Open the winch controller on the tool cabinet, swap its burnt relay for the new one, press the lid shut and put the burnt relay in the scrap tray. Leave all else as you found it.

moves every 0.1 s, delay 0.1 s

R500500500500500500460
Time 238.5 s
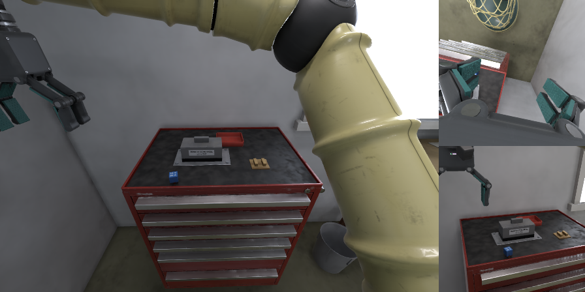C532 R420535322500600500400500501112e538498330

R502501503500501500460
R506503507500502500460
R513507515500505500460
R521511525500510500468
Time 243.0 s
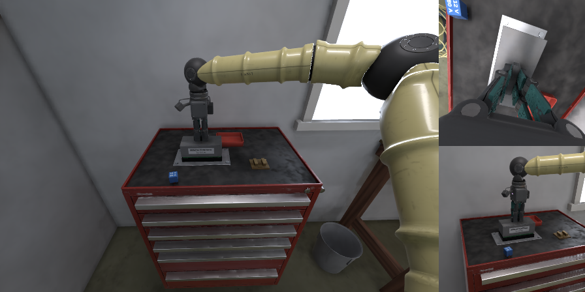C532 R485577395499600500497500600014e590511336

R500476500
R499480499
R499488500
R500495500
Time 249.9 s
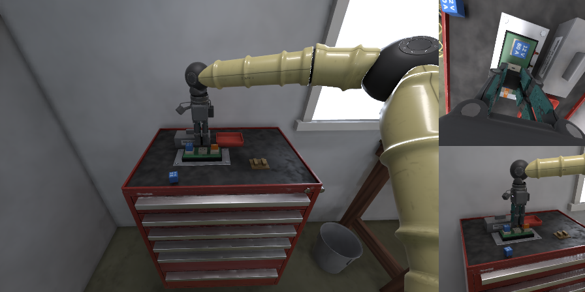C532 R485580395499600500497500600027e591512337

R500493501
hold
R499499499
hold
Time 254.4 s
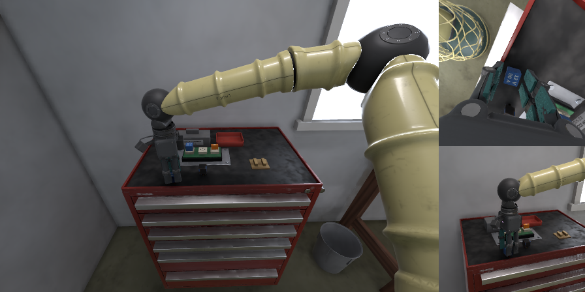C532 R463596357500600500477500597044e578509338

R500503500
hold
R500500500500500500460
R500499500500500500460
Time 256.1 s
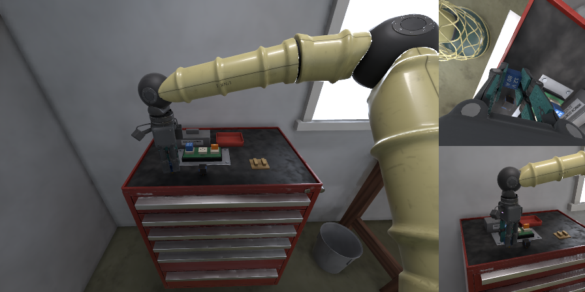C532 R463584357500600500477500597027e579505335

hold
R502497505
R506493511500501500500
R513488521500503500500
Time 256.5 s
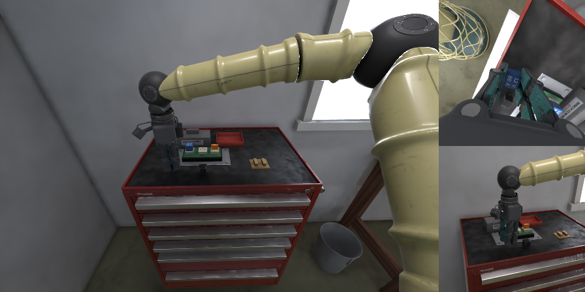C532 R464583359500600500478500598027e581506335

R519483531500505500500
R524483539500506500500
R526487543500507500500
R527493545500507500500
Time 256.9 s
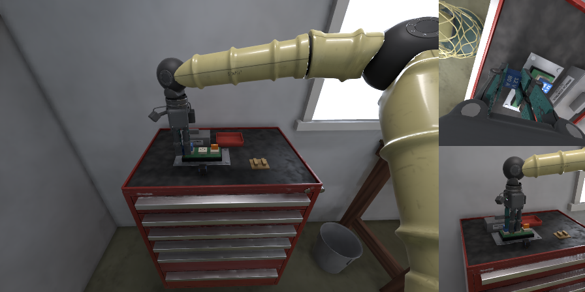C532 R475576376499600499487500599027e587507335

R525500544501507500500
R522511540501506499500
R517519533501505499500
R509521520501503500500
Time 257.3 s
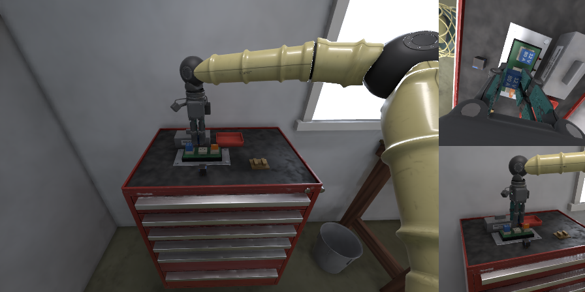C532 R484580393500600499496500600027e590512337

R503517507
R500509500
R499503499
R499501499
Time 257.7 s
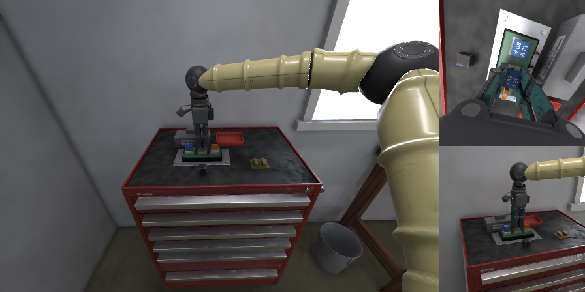C532 R485585395499600500497500600027e591515339

hold
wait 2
R499502499500501500500
R499504498
R500507498
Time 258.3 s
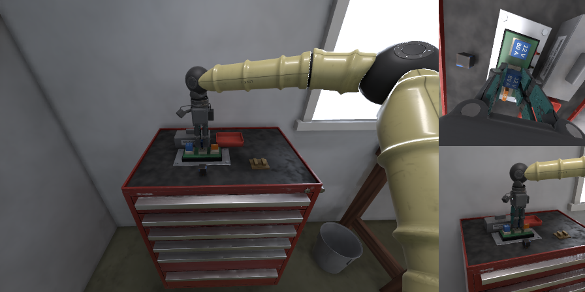C532 R485586395499600500498500600027e591515339

R500509499
R501511500
R501516500
R501521500
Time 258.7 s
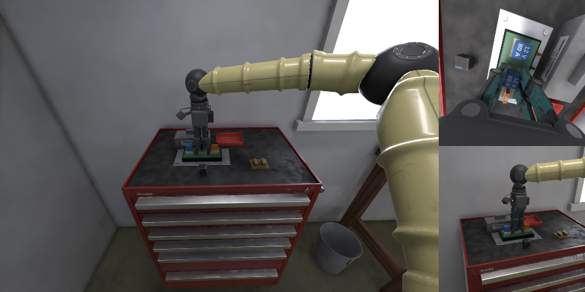C532 R485587395499600501498499600027e591515339

R501523500
R501517501
R501510501
R501509501
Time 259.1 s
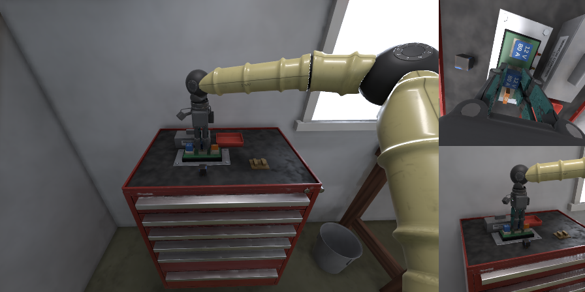C532 R485587395499600501498499600027e591515339

R500508500
hold
hold
R501504500
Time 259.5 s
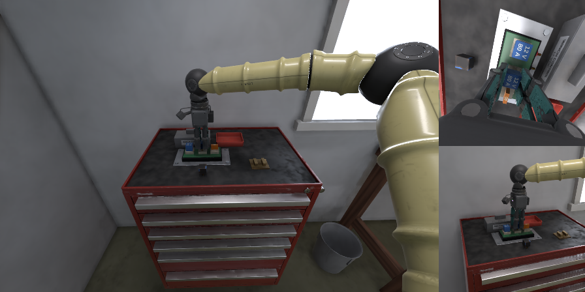C532 R485587395499600501498499600027e591515339

R501500501
R501497501
R501495501
hold
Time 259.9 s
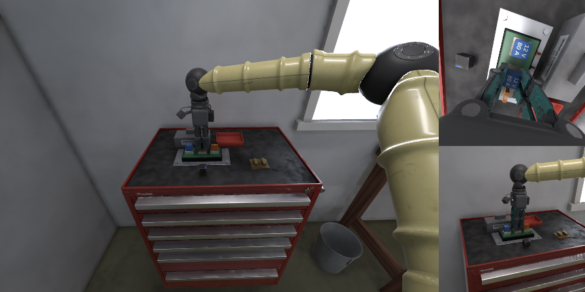C532 R485586395499600500498500600027e591515338

R499500500
R499503500
hold
R500501500
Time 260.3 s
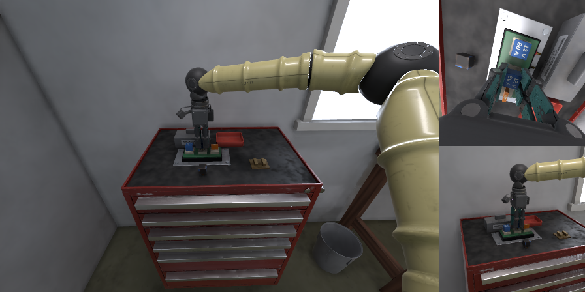C532 R485586395499600500498500600027e591515339

R500500500
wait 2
R500502499
R500504499
R500505500
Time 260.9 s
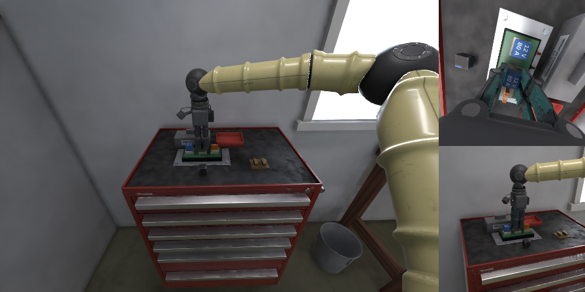C532 R485587395499600501498499600027e591515339

R500506499
R499509499
R499512500
R499514500
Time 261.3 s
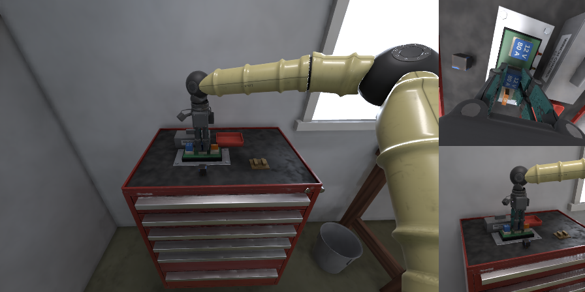C532 R485589395499600501498499600027e591516340

R499514499
R499506499
R499500499
R499499499
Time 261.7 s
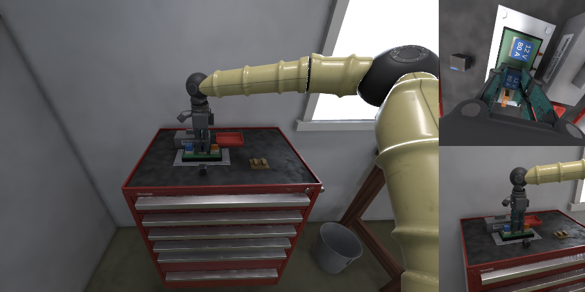C532 R485590395499600501498499600027e591516339

R499498499
hold
hold
R499498499499500500515
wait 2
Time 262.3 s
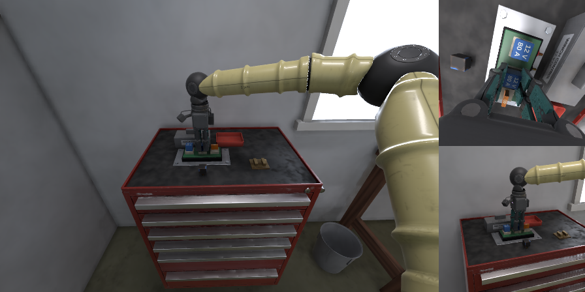C532 R485589395499600500498500600041e591516339

hold
R500497501
R500491501
R500484501
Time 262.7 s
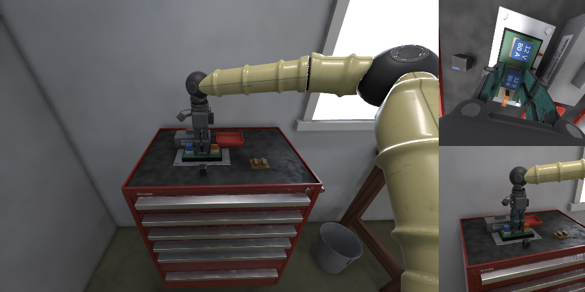C532 R485588395499600500498500600042e591515339

R499480503
R493482512501500500505
R486487524
R480491534500499500500
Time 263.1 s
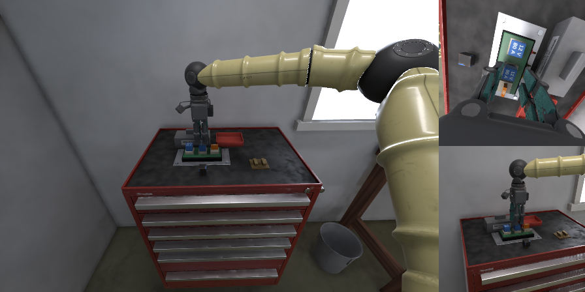C532 R483580399499600501498499600046e586514340

R478493541500499500497
R479494542
R481497539
R485502529
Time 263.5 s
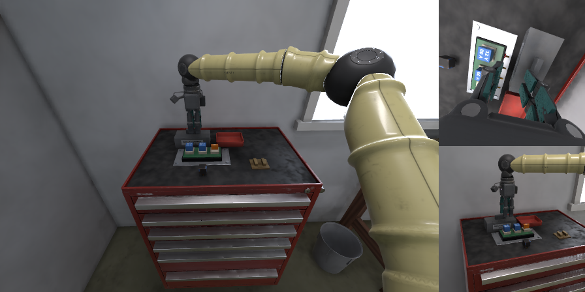C532 R474577416499600499497501600044e569519346

R491506518
R496506509
hold
hold
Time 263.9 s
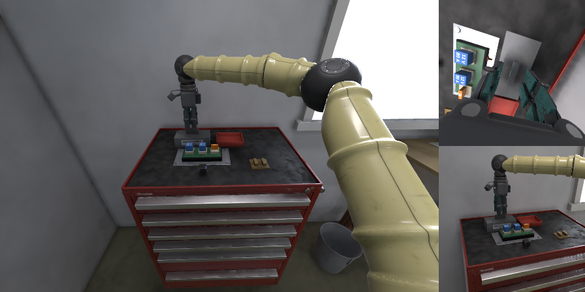C532 R471579423499600500497500600045e564522348

hold
R500508500500500500486
R500515501
R501518502
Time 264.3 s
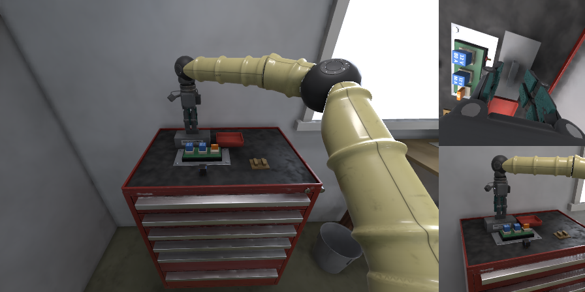C532 R471582423499600500497500600031e565523348

R501515501
R500509500
hold
hold
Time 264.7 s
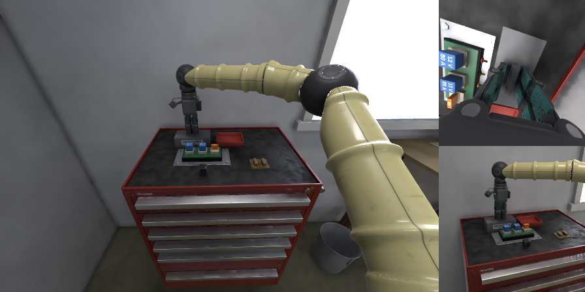C532 R471587424499600500497500600031e565525349

R500500500500499500470
hold
hold
hold
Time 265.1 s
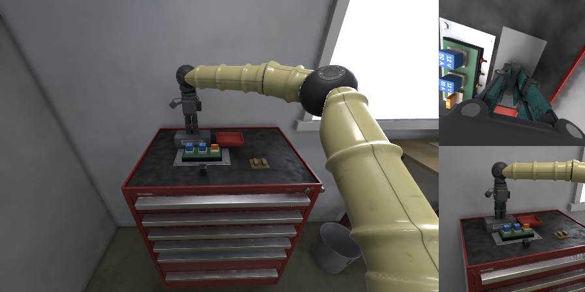C532 R471587424499600500496500600014e565525349

R500499499
R500493499e497494497
R499485500e496491496
R499474499
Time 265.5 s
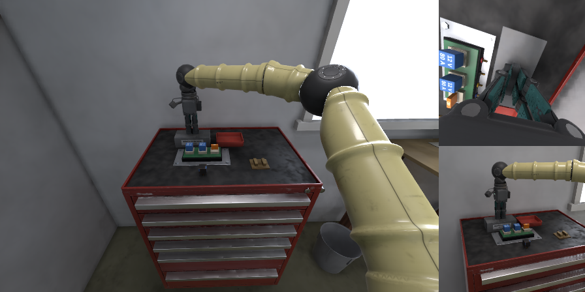C532 R471585424499600500496500600014e565523348

R500466499
R500471499
R500482500
R500492501
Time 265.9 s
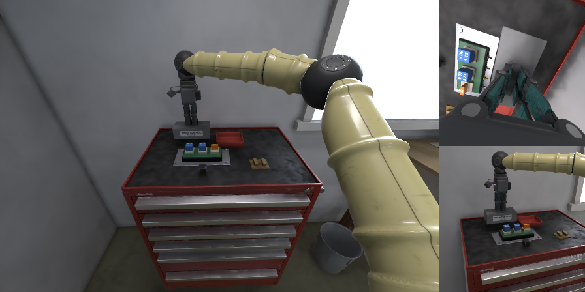C532 R471573424499600500496500600014e563519346

R500497500
hold
hold
R501497495
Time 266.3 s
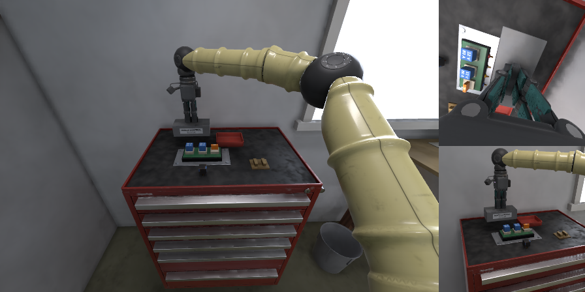C532 R471572424499600500496500600014e563519346

R505494488
R511489477500501500500
R517485467
R520486459
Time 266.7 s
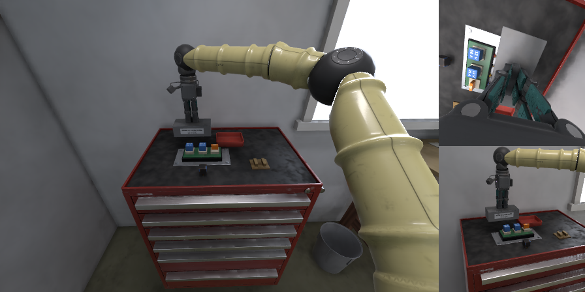C532 R474569416499600501497499600014e572514342

R522489455
R519498459
R515509466
R509522480
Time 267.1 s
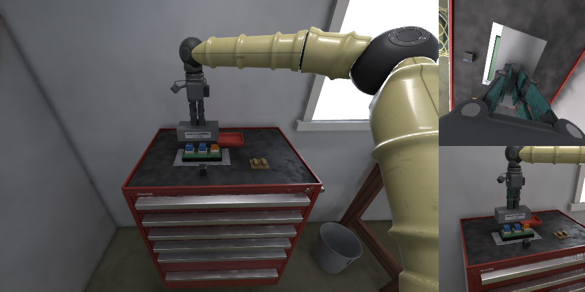C532 R483567399499600501497499600014e587509336

R504529493
R501525499499501500500
R500517500
R500507498
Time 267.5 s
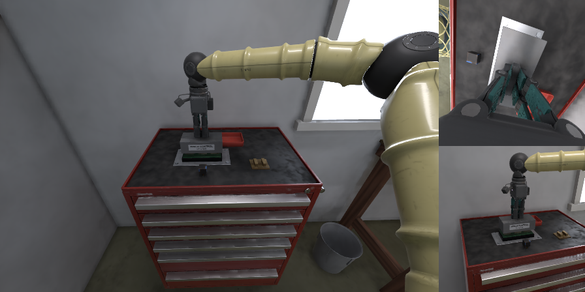C532 R485577395499600500498500600014e590512337

hold
R499500500
hold
hold
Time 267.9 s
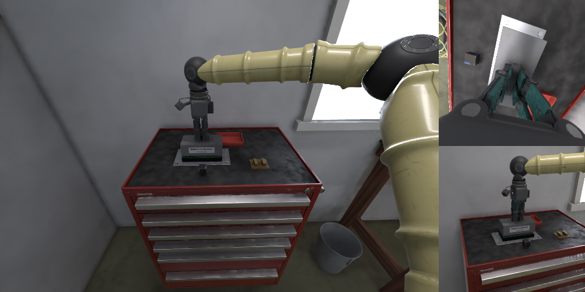C532 R485579395499600500498500600014e590512337

R500499500
R500500500
R499504500
R498507499500499500500
R499509499
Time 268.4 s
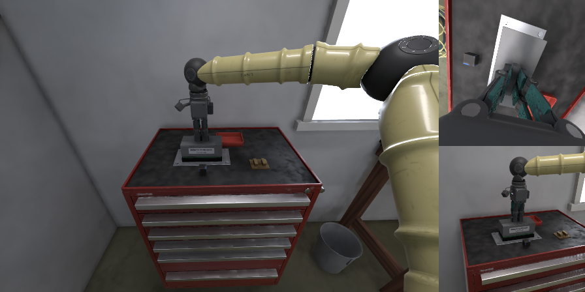C532 R485580395499600500497500600014e590513338

R500509500
R499509500
R499512500
R499514500
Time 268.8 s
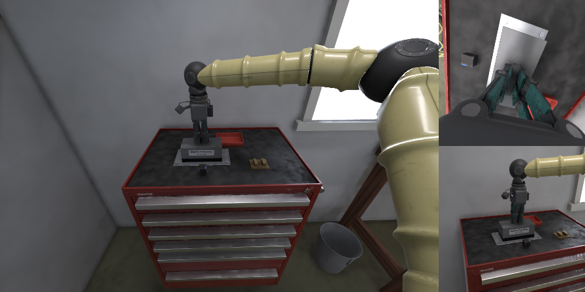C532 R484582395499600500497500600014e590514338

R499511499
R499503499
R499499499
R499500499
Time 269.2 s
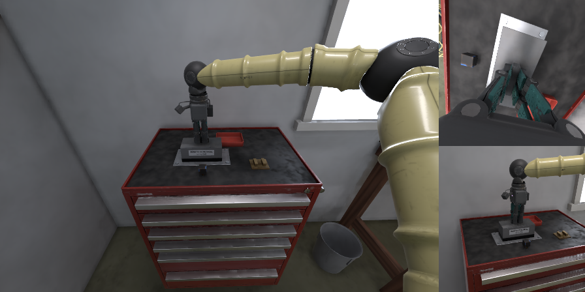C532 R485581395499600501497499600014e590513338

hold
hold
R499501499499500500516
hold
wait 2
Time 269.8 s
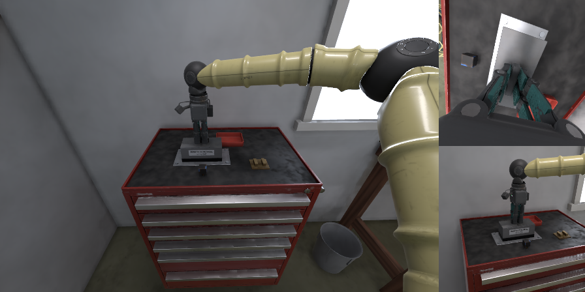C532 R484582395499600500497500600030e590513338

R500496499
R500491499
R500483497500500500526
R501475493
